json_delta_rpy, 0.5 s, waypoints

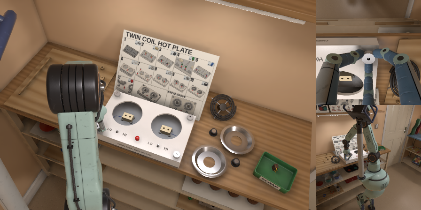R 313 177 76, 1 0 -100, 50 86 1, 21, tips 0 -18 146, 17 9 146, -16 10 147. Base. Camera -177 -218 1030, 57 17 -80, 35 -94 5

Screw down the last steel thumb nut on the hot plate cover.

{"arm": {"position": {"x": 0.0, "y": 0.3, "z": 1.1}, "rotation": {"roll": 0.1, "pitch": 0.6, "yaw": -66.4}, "grip": 0.05, "thumb": {"thumb_x": 0.0, "thumb_y": 15.9, "thumb_z": -7.3}, "index": {"index_x": -19.2, "index_y": -10.5, "index_z": -10.7}, "middle": {"middle_x": 21.1, "middle_y": -13.7, "middle_z": -12.7}}}
